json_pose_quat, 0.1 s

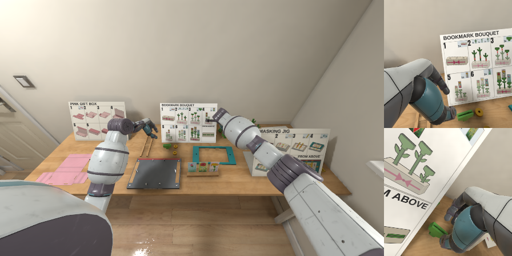R 883 15 77, 3 -27 -96, 99 -9 5, 36, tips 21 30 153, 30 86 155, 6 87 155. L 607 453 164, 24 -40 -88, -90 -44 -4, 19, tips 21 -31 153, 22 -86 155, 9 -55 92. Base. Head 19 42. Camera 112 27 752, 71 24 -66, 33 -95 0
{"right": {"position": [0.883, 0.015, 0.077], "rotation": [0.109, 0.733, 0.666, -0.082], "gripper": 0.036, "thumb": [0.021, 0.030, 0.153], "index": [0.030, 0.086, 0.155], "middle": [0.006, 0.087, 0.155]}, "left": {"position": [0.607, 0.453, 0.164], "rotation": [0.109, 0.820, -0.519, 0.214], "gripper": 0.019, "thumb": [0.021, -0.031, 0.153], "index": [0.022, -0.086, 0.155], "middle": [0.009, -0.055, 0.092]}, "base": [0.000, 0.000, 0.000], "head": [0.333, 0.727]}

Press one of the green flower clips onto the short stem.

{"right": {"position": [0.884, 0.019, 0.058], "rotation": [0.111, 0.734, 0.666, -0.077], "thumb": [0.022, 0.031, 0.153], "index": [0.030, 0.086, 0.154], "middle": [0.006, 0.087, 0.154]}, "left": {"position": [0.608, 0.453, 0.165], "rotation": [0.109, 0.820, -0.519, 0.215]}}
